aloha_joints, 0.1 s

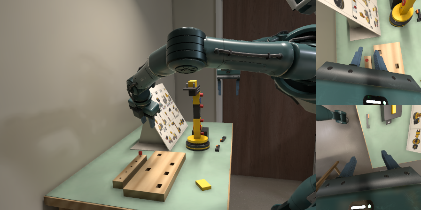R joints 121 56 -119 109 -75 82 -60, 432 -270 981, 0 0 -100, 95 31 0, 74. L joints 104 47 -120 82 131 -43 101, 583 205 924, 28 -54 -80, -95 -2 -31, 33. Torso joints 363. Base. Camera 3 923 1164, 58 -79 -18, -81 -58 -5
[1.807, 0.828, -2.095, 1.439, 2.278, -0.744, 1.756, 0.30, 2.103, 0.981, -2.071, 1.904, -1.315, 1.435, -1.048, 0.67, 0.363, 0.000, 0.000, 0.000]

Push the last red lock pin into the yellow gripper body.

[1.755, 0.836, -2.083, 1.400, 2.329, -0.711, 1.827, 0.30, 2.103, 0.981, -2.071, 1.904, -1.315, 1.435, -1.048, 0.67, 0.362, 0.000, 0.000, 0.000]
